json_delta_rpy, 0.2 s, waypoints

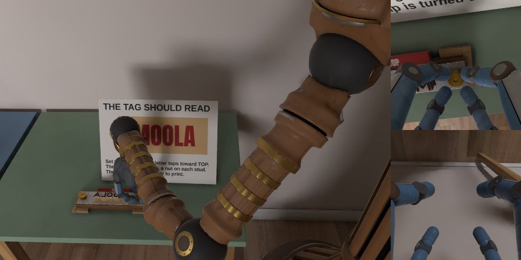R 366 -209 99, 16 2 -99, 98 13 16, 90, tips 0 -55 179, 54 0 179, 0 55 179, -54 0 179. L 511 513 57, 0 -1 -100, -6 -100 1, 28, tips 0 24 178, 24 0 178, 0 -23 179, -23 0 179. Base. Camera -194 789 973, 61 -45 -66, -61 -79 -3

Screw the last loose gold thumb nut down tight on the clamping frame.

{"right": {"position": {"x": 0.2, "y": 0.2, "z": -0.1}, "index": {"index_x": 0.3, "index_y": 0.0, "index_z": 0.1}, "middle": {"middle_x": 0.0, "middle_y": 0.4, "middle_z": 0.1}, "ring": {"ring_x": -0.3, "ring_y": 0.0, "ring_z": 0.1}}, "left": {"position": {"x": 0.6, "y": -0.7, "z": -1.4}, "rotation": {"roll": 0.7, "pitch": -0.2, "yaw": 27.0}, "thumb": {"thumb_x": 0.0, "thumb_y": -0.6, "thumb_z": 0.1}, "index": {"index_x": -0.2, "index_y": 0.4, "index_z": 0.0}, "middle": {"middle_x": 0.0, "middle_y": 0.4, "middle_z": 0.3}, "ring": {"ring_x": 0.3, "ring_y": 0.0, "ring_z": 0.0}}, "base": {"forward": -0.1, "left": 0.0, "turn_left": 0.0}}
